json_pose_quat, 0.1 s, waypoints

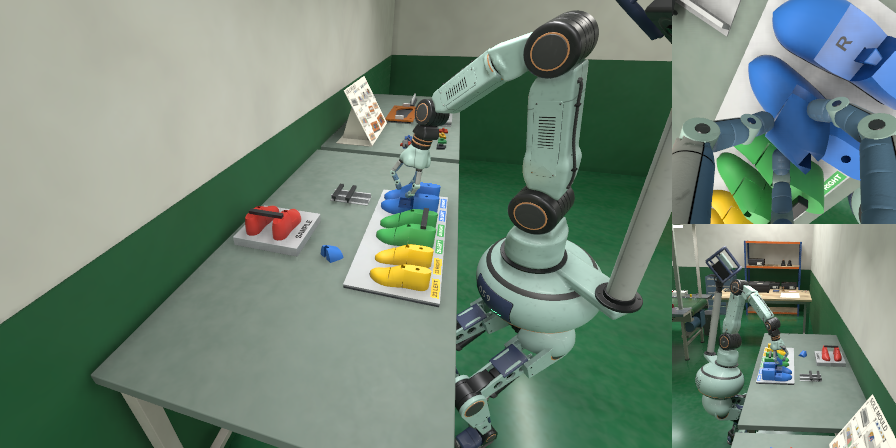R 179 -319 97, 17 -12 -98, -81 54 -21, 41, tips 0 -19 143, 31 14 146, -30 14 146. Base. Camera 695 571 598, -25 -81 -54, -95 30 -1
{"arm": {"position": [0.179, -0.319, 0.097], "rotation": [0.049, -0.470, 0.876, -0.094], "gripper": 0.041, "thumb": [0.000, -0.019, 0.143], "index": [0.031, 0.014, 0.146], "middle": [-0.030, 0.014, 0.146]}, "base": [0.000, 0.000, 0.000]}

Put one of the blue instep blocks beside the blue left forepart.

{"arm": {"position": [0.177, -0.319, 0.091], "rotation": [0.055, -0.466, 0.877, -0.100], "gripper": 0.026, "thumb": [0.000, -0.016, 0.142], "index": [0.012, 0.011, 0.141], "middle": [-0.012, 0.011, 0.140]}}
